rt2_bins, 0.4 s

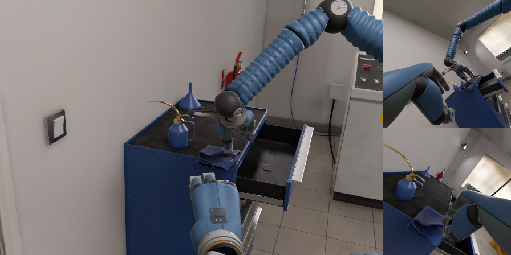R 714 -315 212, 0 -24 -97, -1 -97 24, 37, tips 27 63 197, 38 87 196, 7 164 199, -22 164 194. L 633 169 246, 33 -70 -64, -27 58 -77, 66, tips 26 -29 198, 37 -120 200, 7 -121 199, -22 -121 194. Camera 411 1042 840, 30 -88 -37, -94 -33 4

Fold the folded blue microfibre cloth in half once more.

0 128 131 127 115 129 128 219 128 128 128 128 128 128 128 128 128 128 128 128 128 128 128 128 128 128 145 128 128 128 128 128 128 128 128 128 128 128 128
